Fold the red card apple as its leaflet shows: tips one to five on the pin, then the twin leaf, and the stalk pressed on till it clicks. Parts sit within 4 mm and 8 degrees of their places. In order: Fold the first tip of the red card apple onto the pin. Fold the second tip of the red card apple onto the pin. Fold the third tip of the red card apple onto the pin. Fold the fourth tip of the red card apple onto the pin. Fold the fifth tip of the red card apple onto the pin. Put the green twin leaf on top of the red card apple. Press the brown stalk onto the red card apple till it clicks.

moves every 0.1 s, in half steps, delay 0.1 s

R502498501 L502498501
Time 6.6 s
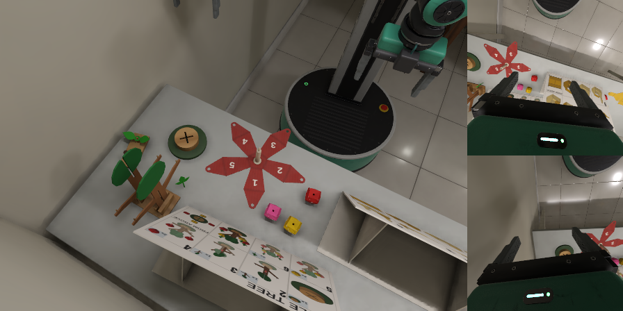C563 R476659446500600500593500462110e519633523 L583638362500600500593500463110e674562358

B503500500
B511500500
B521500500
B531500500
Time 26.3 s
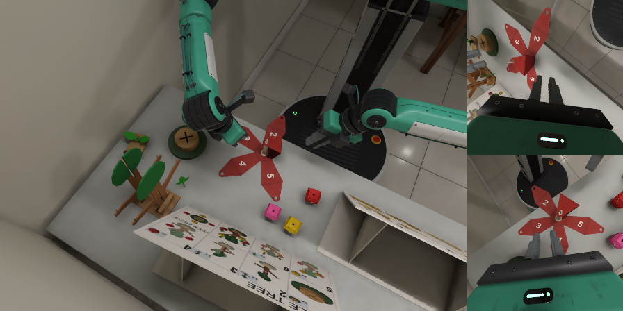C563 R512693366540587530561500421021e479639444 L559700360446584507583555490015e673643332

R580512491500460500500e521506440 L564562493506500554500e624524553
R551516503500464500500e514502459 L529550498505500542500e560518540
R523514508500478500500e506496478 L504530501502500524500e520512519
Le504506507
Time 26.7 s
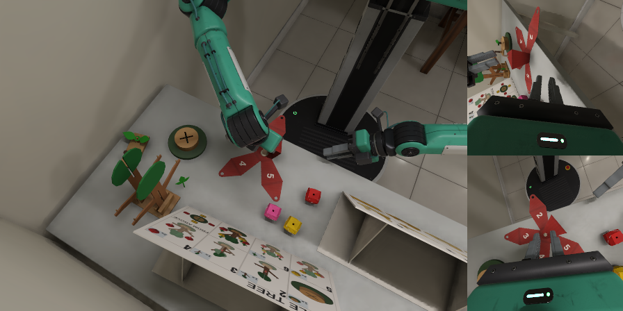C563 R527696364530587540580500440021e483640432 L570712358420559510559581493015e701649343

hold
hold
hold
R502498501500482500500e492482479
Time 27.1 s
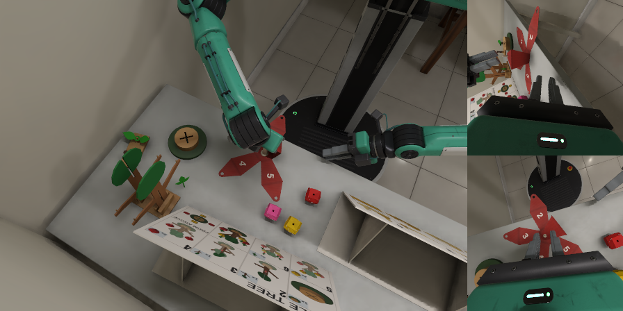C563 R527696365529587540581500441021e483640431 L570713358419558510557581493015e701650344

R501496504500464500500e490470463
R499496504500448500500e489460453
R502498508500438500500e492456446
R500498506500432500500e495456445
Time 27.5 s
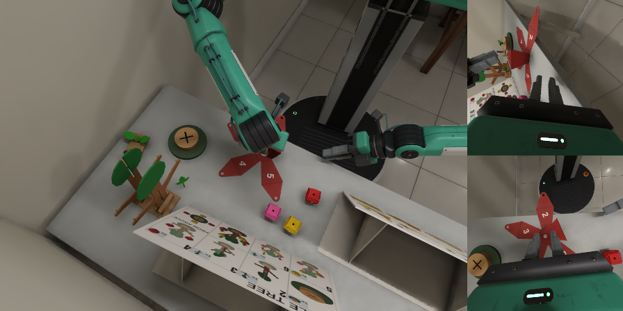C563 R527696365516587547595500468021e481634425 L570713358419558510558581493015e702650344

R499498504500434500500e498456447
R499498504501450502500
R501498504501464502500
R501498502500482500500
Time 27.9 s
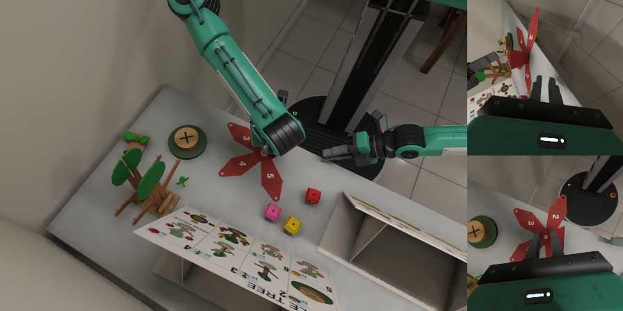C563 R527696366495587550599500511021e480626415 L570713358419558510558581493015e701650344

hold
hold
hold
hold
R501518502
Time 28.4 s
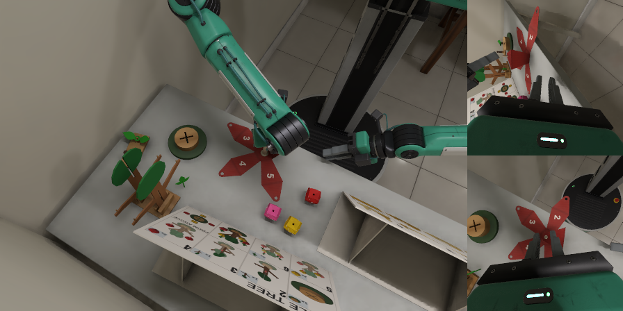C563 R526696366492587549599500516021e480625414 L570713358419558510558581493015e701650344

R499534502500498500500e509508494
R501532504
R502520501498500501494
hold
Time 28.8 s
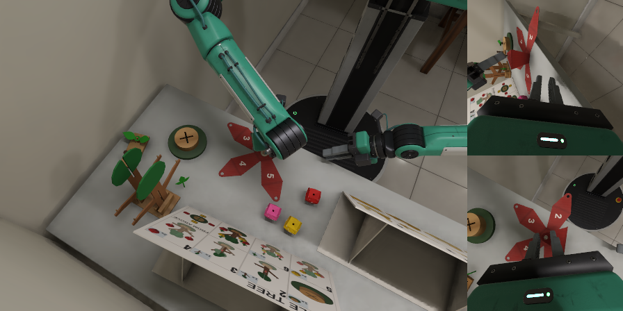C563 R526702366492587550599500516021e481627413 L570713358419558510558581493015e701650344

R501500502500500500485
hold
hold
hold
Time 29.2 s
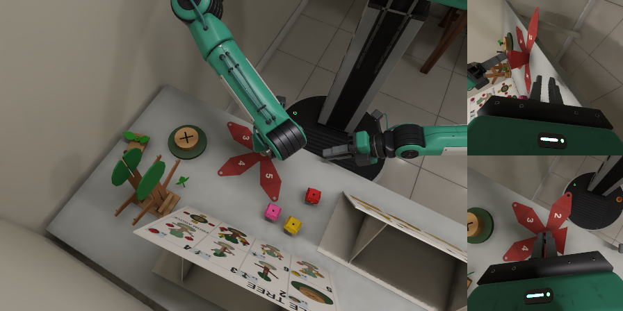C563 R526702366492587549599500516005e482627413 L570713358419558510558581493015e701650344

hold
hold
R502486501500516500500
R503472503500536500500
R503470503500554500500
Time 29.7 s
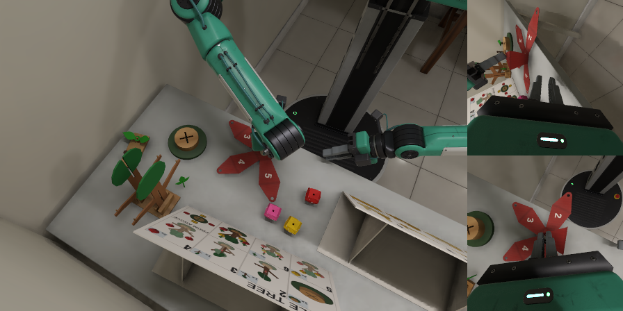C563 R526701366496587550600500508005e481627414 L570713358419558510558581493015e701650344

R505476503500568500500 L501498504501498502500
R504486501500576500500 L501500512501496502500
R502496501500578500500e480502549 L505500517501494502500
R502498501498578499500 L504498515499492502500e513530542
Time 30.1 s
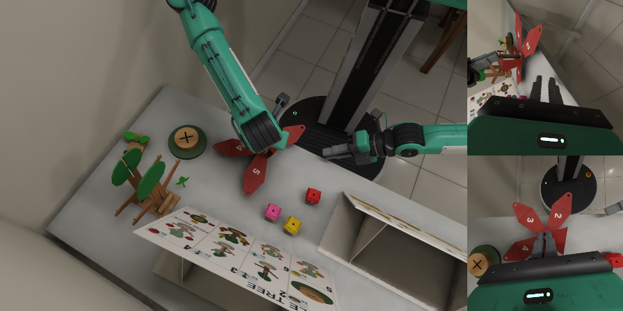C563 R527697366521587546590501457005e478628422 L570713360419557509557582494015e702651346

R504498499498576499500 L504500514498494501500e512528542
R504498499500564500500 L503498510500496500500
R502498499500548500500
R502498499500526500500
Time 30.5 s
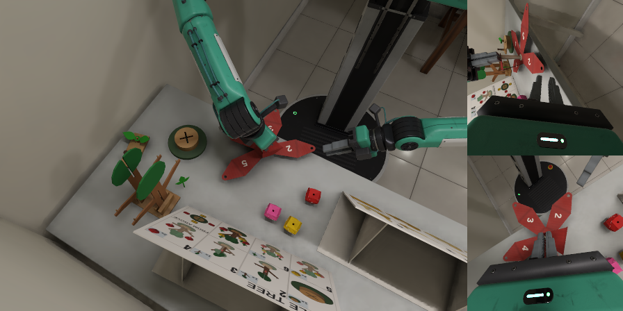C563 R527697366541587529558500418005e474627434 L570713362418557506557582496015e705657354

R502500499500510500500
hold
hold
hold
hold
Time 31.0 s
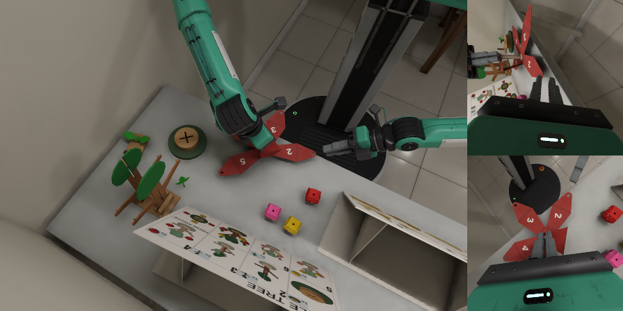C563 R527697366543587525551500414005e473627437 L570713362418557506557582496015e705657354

L486504495499502498500
L471510491499504496500
R501498502 L465516495499504496500
L468518503
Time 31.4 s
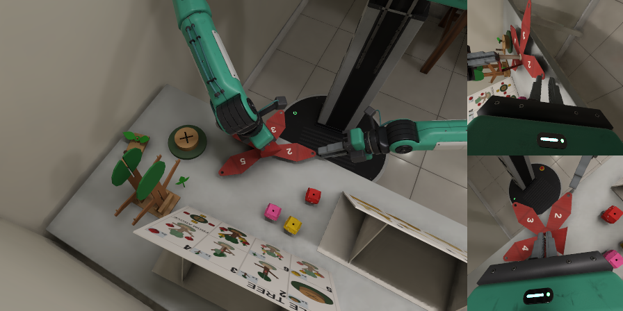C563 R527697366543587525551500414005e473627437 L566715361419558507558581495015e701657352

L470510504
R502498501 L472498505
R502504501 L480486503
R502510501 L488476501
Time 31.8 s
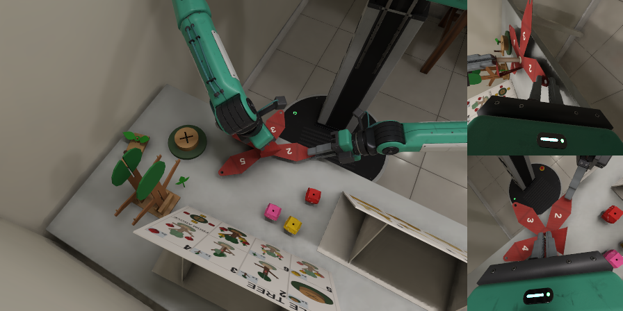C563 R527697366543587525551500414005e473627437 L559716361419559507559581494015e693658351

R502516501 L488462501501500502500
R502518501 L484450502499500504500
R502518501 L476450502499500504500
R502516501 L468450505502500506500
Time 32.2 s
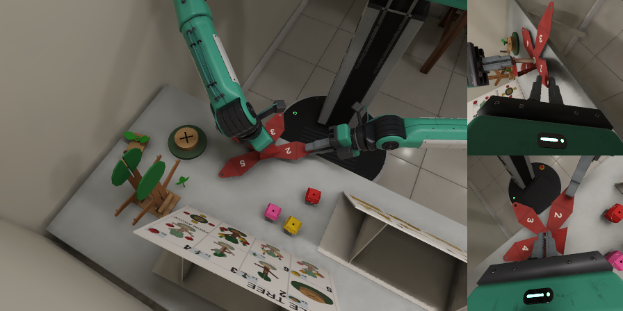C563 R527701366543587526551500414005e474629437 L556708361419558507557582494015e692658351

L462452504502500506500
L458454505499500504500
R502500499 L450458507499500504500
L446462506
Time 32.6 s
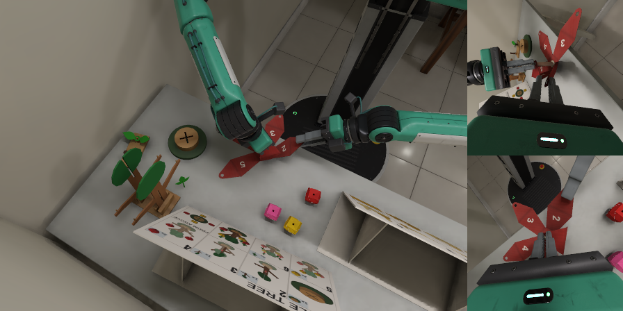C563 R527703366543587526551500414005e474630436 L547698362417555508554584495015e686659350

L450474505500500500500
L456484506500500494500
L468494505498500484500
R502500501 L474498503498500476500
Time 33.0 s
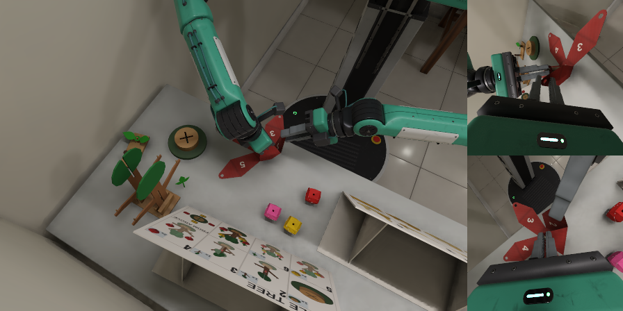C563 R527703366543587526551500414005e474630436 L536694363418557507557582495017e675659349

L478502504497500474500
L480506503497500474500
L482508503498500476506
R504500501500500500515 L488510503499500480500
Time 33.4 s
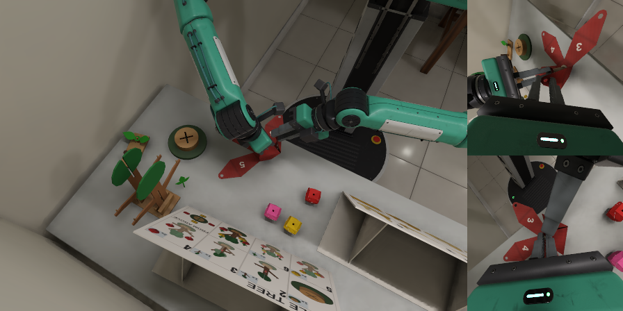C563 R527703366543587525551500414005e474630436 L531694363431572506572569493017e662656346

R504500501500500500511 L497508503498500486500
hold
L502498499
R502498501500500500506
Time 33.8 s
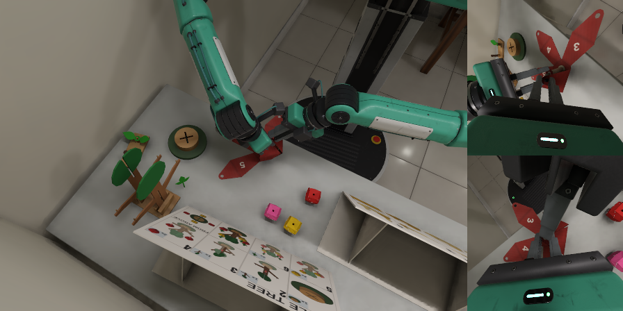C563 R527703366543587525551500414015e474630436 L530696364438578505578563493015e656654345

R496486499 L500498500499500498500
R485474492500496500500 L500500500500500494500
R466470480500484500500 L499502502499500488500
R448474470500470500500 L499502502499500482500
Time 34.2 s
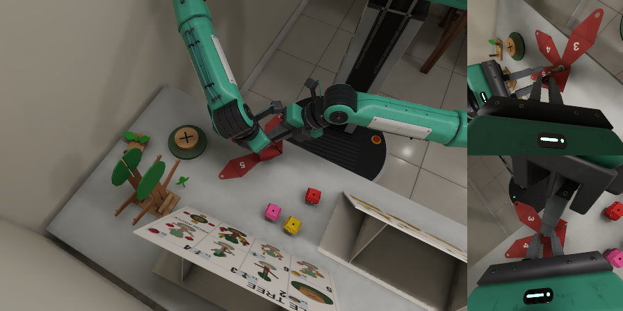C563 R524699364542587527553500415021e474628436 L529696363440580505580560493015e654653345

R439480465500456500500 L496502501498500476500
R436484462500446500500 L494504500497500472500
R433486458501444502500 L492506502498500469500
R432486456501444502500 L492504502497500468500
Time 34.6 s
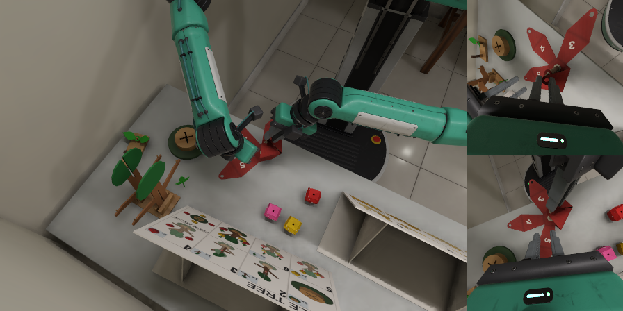C563 R510696356532586539578499438021e475626425 L527697363456590504589544492015e645649344

R439488459499452502500e519478433 L494504502495500468500
R452490468499464502500e515478448 L495504504496500470500
R474494482501480502500 L495502504498500476500
L497500503499500482500
